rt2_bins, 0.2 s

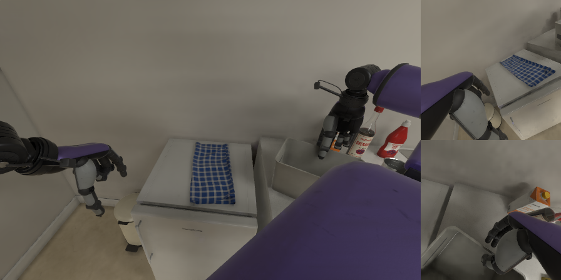R 328 -858 194, -19 54 -82, 26 -77 -58, 38, tips 27 52 217, 41 116 219, 11 116 219, -17 71 115, -37 68 103. L 673 -63 206, -11 -13 -98, -74 67 0, 96, tips 26 2 218, 26 -165 220, 11 -76 130, -17 -71 115, -37 -68 104. Head -38 34. Camera 113 -55 724, 65 -51 -57, -61 -79 1

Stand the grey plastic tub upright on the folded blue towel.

0 128 128 128 128 128 128 195 127 119 129 128 130 129 128 130 129 128 128 131 127 128 131 128 128 128 128 128 128 109 128 128 128 128 128 128 128 128 128 128 128 128 128 128 128 128 128
